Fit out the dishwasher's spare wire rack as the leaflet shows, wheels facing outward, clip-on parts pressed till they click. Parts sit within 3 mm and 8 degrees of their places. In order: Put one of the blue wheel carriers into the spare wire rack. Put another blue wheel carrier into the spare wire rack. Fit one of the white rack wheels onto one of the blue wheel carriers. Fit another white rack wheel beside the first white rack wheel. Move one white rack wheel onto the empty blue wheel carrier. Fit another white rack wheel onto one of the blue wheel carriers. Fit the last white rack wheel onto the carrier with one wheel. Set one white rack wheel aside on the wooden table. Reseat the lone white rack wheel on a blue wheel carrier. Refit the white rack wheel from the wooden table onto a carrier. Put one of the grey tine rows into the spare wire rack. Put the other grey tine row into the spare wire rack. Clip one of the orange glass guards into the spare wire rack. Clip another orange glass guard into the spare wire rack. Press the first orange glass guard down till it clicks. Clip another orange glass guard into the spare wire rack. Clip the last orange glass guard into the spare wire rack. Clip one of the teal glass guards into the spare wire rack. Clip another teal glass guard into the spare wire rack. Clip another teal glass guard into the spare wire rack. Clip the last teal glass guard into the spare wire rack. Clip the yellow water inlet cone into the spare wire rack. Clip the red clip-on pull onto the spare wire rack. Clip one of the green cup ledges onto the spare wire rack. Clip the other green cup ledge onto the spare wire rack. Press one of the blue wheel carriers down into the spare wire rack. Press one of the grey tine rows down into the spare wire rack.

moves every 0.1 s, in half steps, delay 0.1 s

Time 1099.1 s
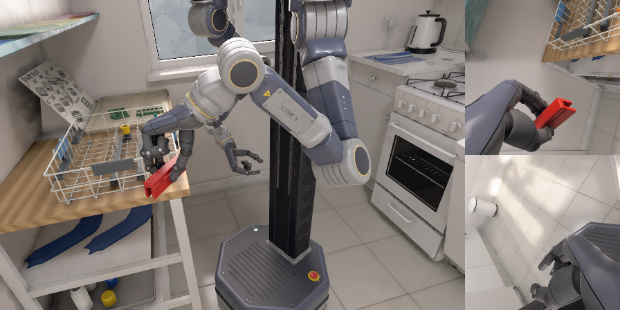C530 R516636462595522477468567433012t515527624i515566625m507543574r490541566l479539560e522569541 L465572360477593472592511461015t515469624i524440626m507439625r490457556l478459551e552580373

hold
hold
hold
hold
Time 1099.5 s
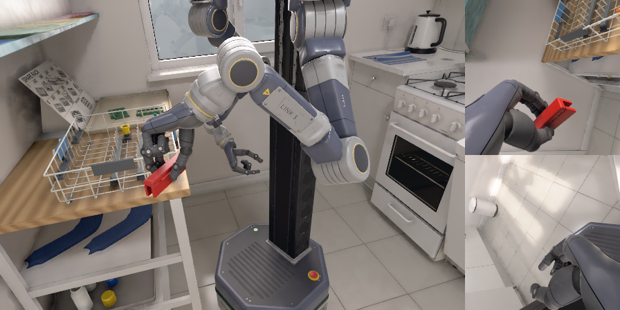C530 R516636462595522477468567433012t515527624i515566625m507543574r490541566l479539560e522569541 L465572360477593472592511461015t515469624i524440626m507439625r490457556l478459551e552580374

hold
hold
R502498501 L502496501
R502486501e500486500 L502486501e500486500
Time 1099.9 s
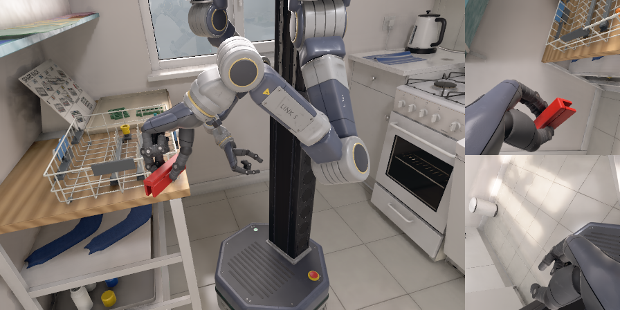C530 R516636462595522477468567433012t515527624i515566625m507543574r490541566l479539560e522569541 L465572360477593472592511461015t515469624i524440626m507439625r490457556l478459551e552580374

R500470500e500470500 L501470503e500470500
R499462502e498460499 L501460503e499460502
R501464503e498462499 L501462503e501462503
R501474503e500474500 L501474503e501474503
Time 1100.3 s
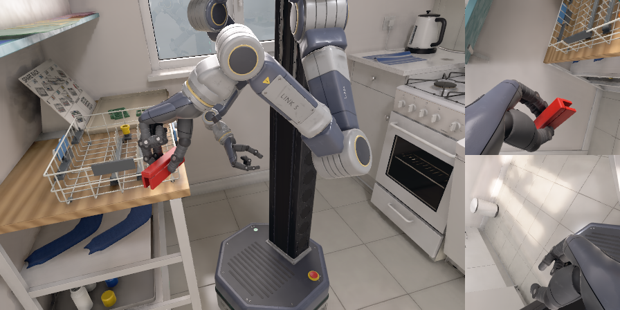C530 R516631462595522477468567433012t515527624i515566625m507543574r490541566l479539560e522564541 L465566360477593472592511461015t515469624i524440626m507439625r490457556l478459551e552575373

hold
hold
hold
Lt503479493i498513495m499509496
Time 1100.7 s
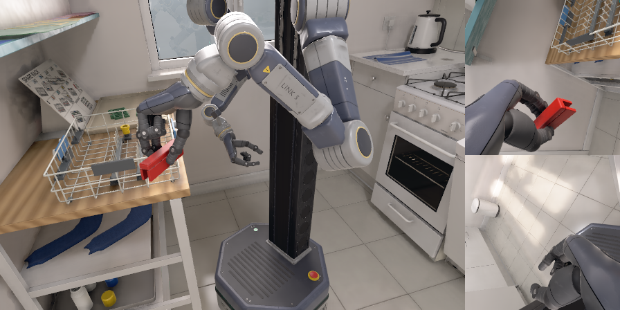C530 R516627462595522477468567433012t515527624i515566625m507543574r490541566l479539560e522560541 L465564360477593472592511461015t515469624i524440626m507439625r490457556l478459551e552572374

hold
R502500501
R502498496498494504500
R499492488497486507500
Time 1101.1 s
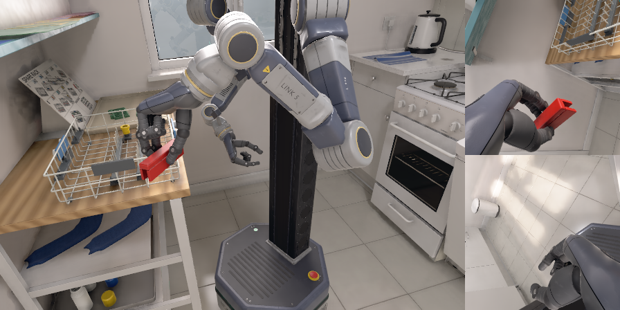C530 R516627462595522477468567433012t515527624i515566625m507543574r490541566l479539560e522560541 L465563360477593472592511461015t515469624i524440626m507439625r490457556l478459551e552572374

R497486479494474513500e475524492
R495480469492464521500e465534485
R493474463491456529500e453542482
R487470458489450537500e443548475
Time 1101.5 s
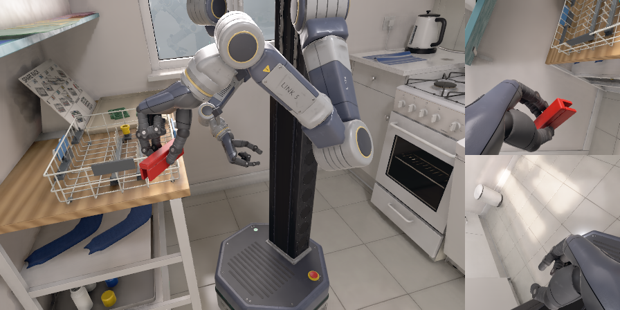C530 R515625458595531493474561425012t515527624i515566625m507543574r490541566l479539560e516565539 L465563360477593472592511461015t515469624i524440626m507439625r490457556l478459551e552571374

R480464455488448543500e437552465
R472456451486450551500e430550455
R467448449486452557500e428548447
R462438446484460561500e429542439
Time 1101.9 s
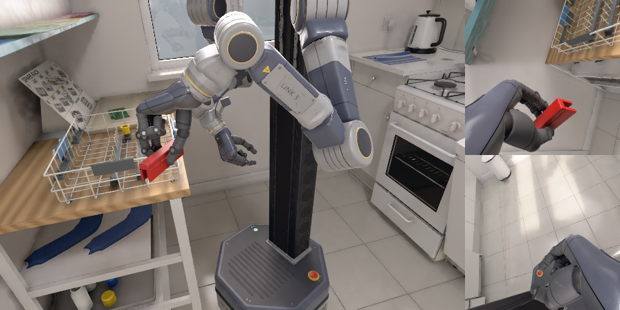C530 R510619449576560523488548413012t515527624i515566625m507543574r490541566l479539560e503576532 L465563360477593472592511461015t515469624i524440626m507439625r490457556l478459551e552572374

R459428442479468561500
R461418443476476559500
R466412450474486554500
R472410457473492547500
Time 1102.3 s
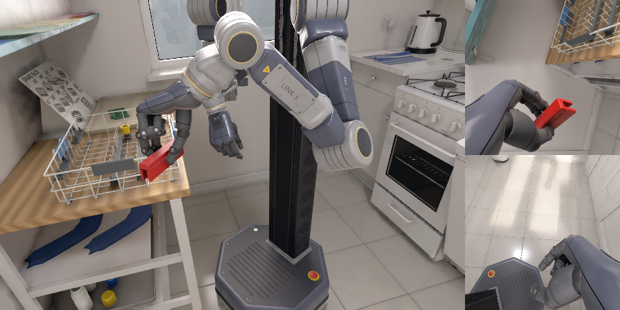C530 R499604436534590526493530405012t515527624i515566625m507543574r490541566l479539560e488584517 L465563360477593472592511461015t515469624i524440626m507439625r490457556l478459551e552572374

R476416466475496539500
R484426474476500531500
R490440484481502522500
R494458490487500514500
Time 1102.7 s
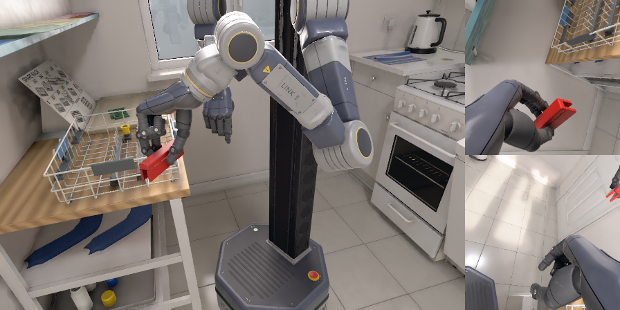C530 R493587427504600508490509401012t515527624i515566625m507543574r490541566l479539560e480586504 L465563360477593472592511461015t515469624i524440626m507439625r490457556l478459551e552572374

R497480496493500505500
R499494502
hold
hold
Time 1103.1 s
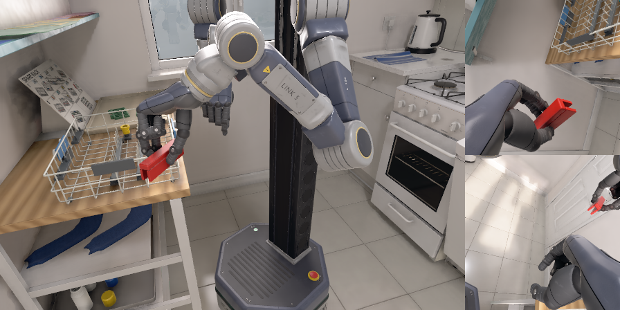C530 R492581425498600502489502401012t515527624i515566625m507543574r490541566l479539560e478586500 L465563360477593472592511461015t515469624i524440626m507439625r490457556l478459551e552572374

hold
Rt500497501i500504501m499500502
Rt500487502i500516502m499500515
Rt500473501i502526501m498517538
Rt500467498i506530498m498548546
Rt500473497i506522497m500560532
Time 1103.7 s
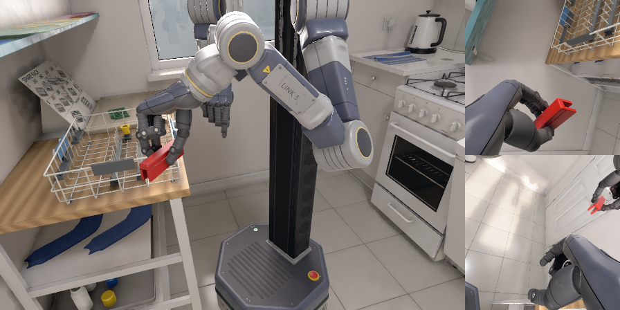C530 R492581425499600502489502401034t515514626i516582628m505544593r490541566l479539560e478586500 L465563360477593472592511461015t515469624i524440626m507439625r490457556l478459551e552572374

Ri506514497m502540511
Rm502521501
Rm501508500
Rt500502501i501496501m500497500
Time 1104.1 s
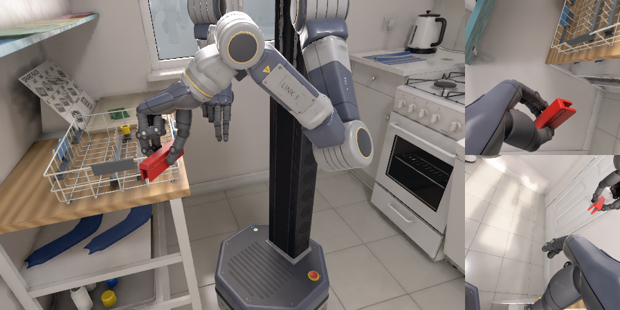C530 R492581425499600502489502401096t515488623i523605624m506602625r490541566l479539560e478586500 L465563360477593472592511461015t515469624i524440626m507439625r490457556l478459551e552572374

R487498500499504502500t500511501i500485501m500489499
R468498498499510502500t500511501i500484501m500489499
R445498494498518499500t501513501i500488500m500488500
R427496489498522499500i500488500m500487500
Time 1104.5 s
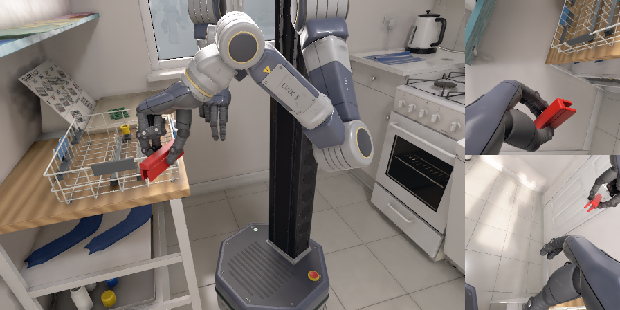C530 R488581425498600502486501401083t515495624i524592625m506595625r490541566l479539560e478586500 L465563360477593472592511461015t515469624i524440626m507439625r490457556l478459551e552572374

R417496489498524499500t500504499i500487500m500488500
R416496491498526499500t500503498i500488500m500488500
R416496491497526501500t500508499i500495500m500495500
R414498490499526502500t500510500i500499500m500497500
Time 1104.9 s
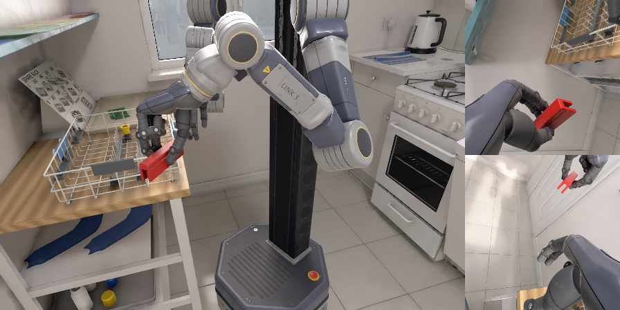C530 R471580422499600501468501405059t515504625i524577625m506580625r490541566l479539560e478586498 L465563360477593472592511461015t515469624i524440626m507439625r490457556l478459551e552572374

R414500490500526500500t500501500
R416498491498526499500t500504500i500499500m500497500r500500499l500500499
R431498491497522501500t500504500i500502500m500501500r500499500l500499500
R450498494499516502500t500507500i500499500m500499500r500499500l500500499
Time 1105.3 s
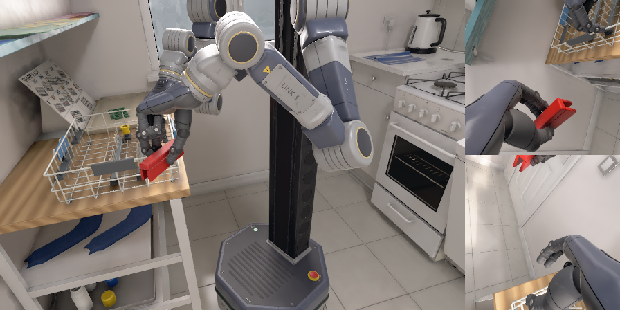C530 R452580419500600500450500413050t515511625i524576625m506577625r490541566l479539559e474586493 L465563360477593472592511461015t515469624i524440626m507439625r490457556l478459551e552572374

R472498498499508502500t500502500i500502500m500502500r500500501l500500501
hold
hold
hold
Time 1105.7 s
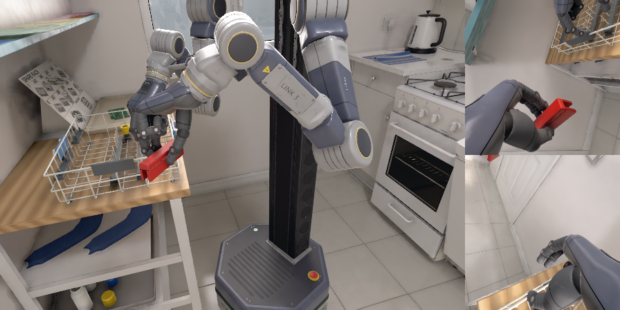C530 R445580418500600500444500417046t515516624i524577625m506578625r490540566l479539560e473585491 L465563360477593472592511461015t515469624i524440626m507439625r490457556l478459551e552572374

hold
hold
R484500510500508500500
R466504519500516500500
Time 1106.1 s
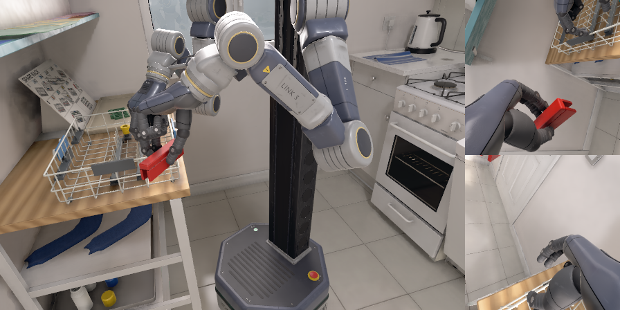C530 R445580418499600500444500417047t515515624i524578625m506578625r490540566l479539560e473585491 L465563360477593472592511461015t515469624i524440626m507439625r490457556l478459551e552572374

R445508531500524500500
R429508537500528500500
R423508541500532500500
R423506541500532500500 Lt504479492
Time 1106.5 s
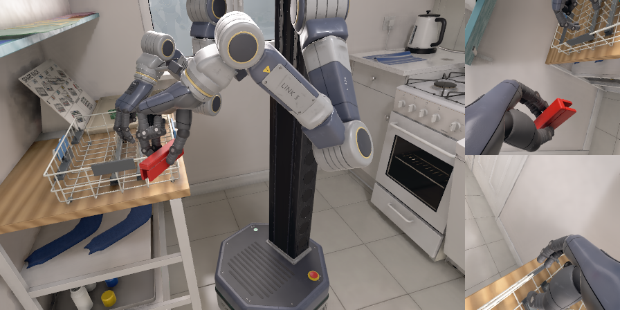C530 R432582425500600500429500429047t515515624i524578625m506578625r490540566l479539560e473585492 L465563360477593472592511461015t515469624i524440626m507439625r490457556l478459551e552572374

R423506541500532500500
R423506541499534502500
R424504543499534502500
R429502546500532500500
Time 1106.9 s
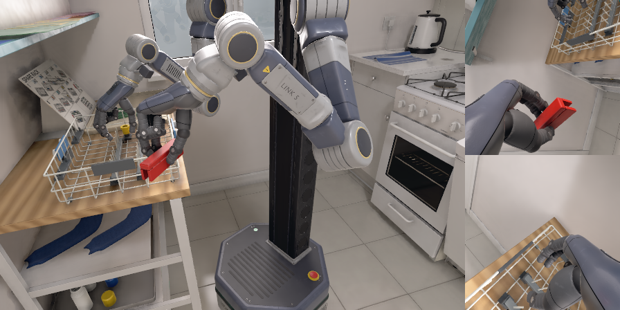C530 R415583433500600500414500450047t515515624i524578625m506578625r490540566l479539560e471585492 L465563360477593472592511461015t516469624i524440626m507439625r490457556l478459551e552572374

R439506557502532501500
R451510570501532503500
R458508573499532502500
R461506572500532500500
